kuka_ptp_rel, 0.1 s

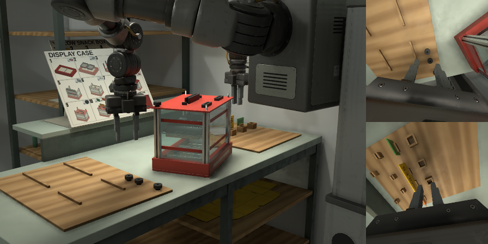R joints 101 24 -123 64 -68 21 41, 643 -318 147, 0 0 -100, -100 0 0, 20. L joints 110 47 -126 119 -65 2 -43, 447 337 143, -1 0 -100, -36 -93 0, 40. Torso joints 805. Base. Camera -587 957 454, 76 -61 -22, -63 -78 0

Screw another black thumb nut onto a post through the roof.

R: PTP_REL {A1 0.32, A2 0.00, A3 0.01, A4 0.06, A5 -0.25, A6 0.19, A7 -0.03}
L: PTP_REL {A1 -2.06, A2 0.11, A3 1.20, A4 -0.92, A5 -0.31, A6 -0.92, A7 2.45}
SET_torso({t1 -3.2})
